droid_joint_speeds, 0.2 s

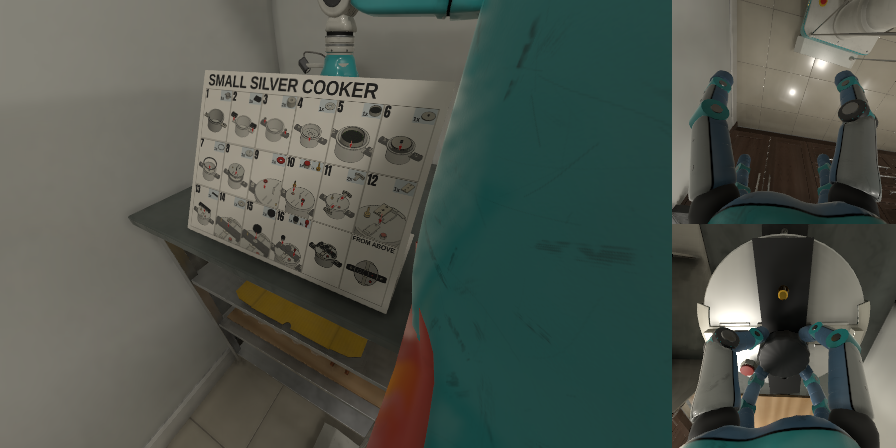R joints 23 81 -20 86 83 -92 135, 403 -580 161, 0 0 -100, -64 -77 0, 48, tips 0 -30 123, 30 0 123, 0 31 123, -31 0 123. L joints 61 81 -70 139 -99 78 -48, 301 298 148, 0 0 -100, -50 -87 0, 126, tips 0 73 123, 73 0 123, 0 -73 123, -73 0 123. Torso joints 508. Base. Head -60 38. Camera 119 -74 295, 39 -68 -61, -87 -50 0

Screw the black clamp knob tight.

[-0.01, 0.02, 0.02, 0.04, 0.02, -0.01, 0.03, 0.82, 0.000, -0.027, 0.010, 0.044, 0.000, 0.021, 0.000, 0.043, 0.022, -0.044, 0.000, 0.021, 0.00, 0.01, 0.00, 0.01, 0.00, -0.01, 0.00, 0.00, 0.000, 0.000, 0.000, 0.000, 0.000, 0.000, 0.000, 0.000, 0.000, 0.000, 0.000, 0.000, 0.000, 0.000, 0.000, 0.00, 0.00, 0.00]
